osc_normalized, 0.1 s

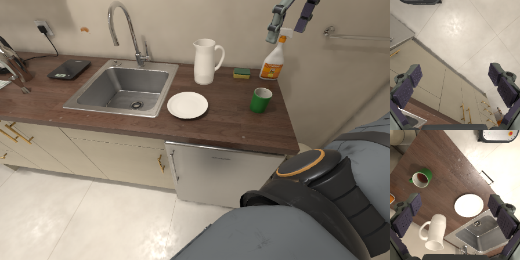R 332 -487 387, 0 0 -100, 0 100 0, 106. L 402 337 233, 0 0 -100, 0 100 0, 106. Camera 115 -47 543, 52 -39 -76, -60 -80 0

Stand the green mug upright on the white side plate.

[0.007, 0.002, 0.039, 0.000, 0.000, 0.000, -1.00, 0.005, -0.003, 0.032, 0.000, 0.000, 0.000, -1.00]
